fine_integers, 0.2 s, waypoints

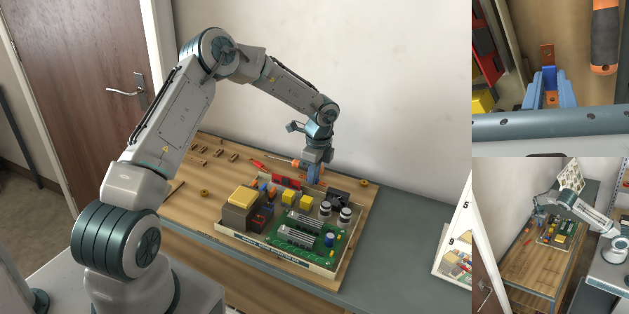R 641 -108 45, 0 0 -100, 100 -1 0, 17. Base. Camera -158 -390 702, 67 47 -57, 56 -83 -2
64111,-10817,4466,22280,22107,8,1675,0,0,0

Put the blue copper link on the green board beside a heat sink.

62230,-10624,7053,22226,22152,16,44,0,-1,1
